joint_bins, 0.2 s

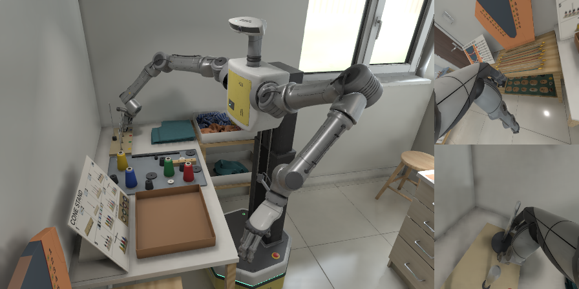R joints 69 71 -124 59 -110 38 -38, 565 -732 40, 33 -7 -94, -22 -98 0, 34, tips 13 17 134, 16 86 136, 7 48 73, -11 45 65. L joints 35 122 -77 111 -113 15 -125, 378 617 214, 0 0 -100, -92 -40 0, 104, tips 9 10 133, 25 -112 135, 6 -113 135, -11 -113 131. Torso joints 770. Base. Camera 784 1188 948, -37 -79 -49, -91 42 2

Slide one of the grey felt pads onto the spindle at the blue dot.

133 140 138 160 103 146 148 94 127 126 128 128 131 128 128 128 128 128 128 128 128 128 128 128 126 128 129 255 128 128 128 128 128 128 128 128 128 128 128 128 129 128 128 128
